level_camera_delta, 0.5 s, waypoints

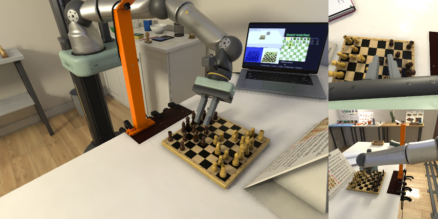R 85 342 477, -41 74 -54, -79 0 61, 17. Camera 1169, -4 53 85, 100 7 0

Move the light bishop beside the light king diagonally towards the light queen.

R555496481516439494500
